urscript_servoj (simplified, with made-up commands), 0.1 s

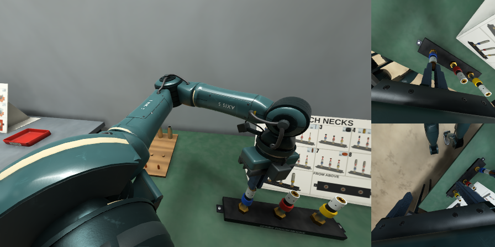R joints 114 48 -67 119 -53 115 -97, 300 -185 341, 0 0 -100, 0 100 0, 110. L joints 101 37 -89 119 -80 92 142, 365 106 167, 1 0 -100, 87 -50 1, 8. Torso joints 378. Base. Head 50 32. Camera 87 69 488, 55 65 -53, 77 -64 0
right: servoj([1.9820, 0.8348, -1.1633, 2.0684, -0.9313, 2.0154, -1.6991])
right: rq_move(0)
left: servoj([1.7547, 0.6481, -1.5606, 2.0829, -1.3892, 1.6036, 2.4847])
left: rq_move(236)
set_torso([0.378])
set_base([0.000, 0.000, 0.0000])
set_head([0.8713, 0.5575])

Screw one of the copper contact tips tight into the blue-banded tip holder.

right: servoj([1.9823, 0.8336, -1.1636, 2.0665, -0.9314, 2.0161, -1.6994])
left: servoj([1.7207, 0.6472, -1.5330, 2.0832, -1.4040, 1.6275, 2.0004])
left: rq_move(255)
set_base([0.000, 0.000, -0.0004])
